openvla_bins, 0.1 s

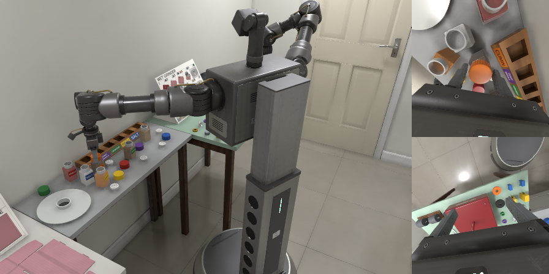R 299 -278 1918, -1 86 51, -59 41 -70, 110. L -511 91 1612, 0 86 51, -29 -49 82, 56. Base. Camera 996, 0 -86 -51

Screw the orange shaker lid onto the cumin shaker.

128 128 128 128 128 128 255 128 128 128 128 92 107 129 128 128 128
